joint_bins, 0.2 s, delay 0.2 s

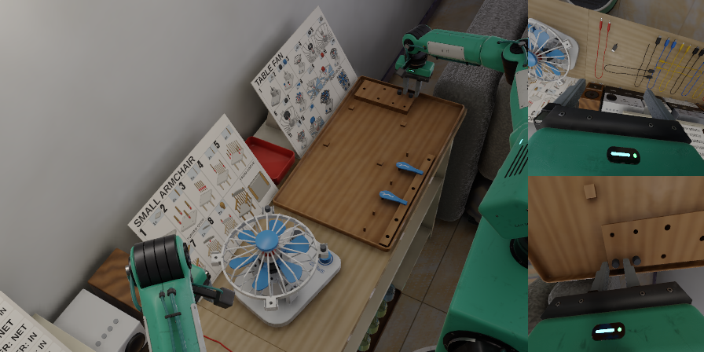R joints 74 77 -96 55 -80 71 -114, 488 -794 47, 0 0 -100, 100 0 0, 27. L joints 106 56 -76 101 105 -115 49, 537 333 429, 0 0 -100, 0 100 0, 110. Torso joints 608. Base. Camera 140 598 1322, 37 -53 -76, -87 -47 -10

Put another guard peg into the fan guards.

128 128 128 128 128 128 128 63 128 128 128 128 128 128 128 255 128 128 128 128
